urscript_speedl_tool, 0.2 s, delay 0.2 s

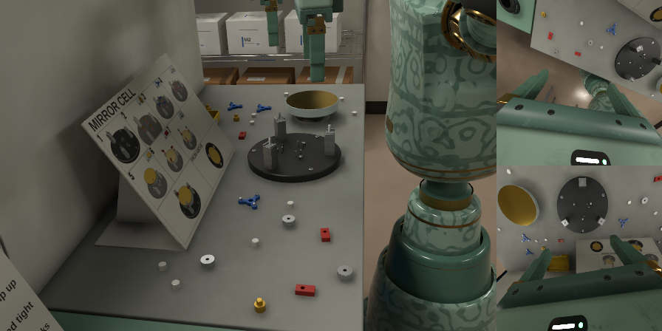R 33 277 1124, 0 100 0, -1 0 -100, 110. L 85 243 782, 0 100 0, 1 0 100, 110. Base. Camera 587, -4 48 88, 100 8 0

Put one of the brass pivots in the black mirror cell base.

speedl(in_tool([0.000, 0.000, 0.000, 0.00, 0.00, 0.00]), a=5) # right
rq_move(0) # right
speedl(in_tool([0.000, 0.000, 0.000, 0.00, 0.00, 0.00]), a=5) # left
rq_move(0) # left
set_base([0.008, -0.045, 0.08])
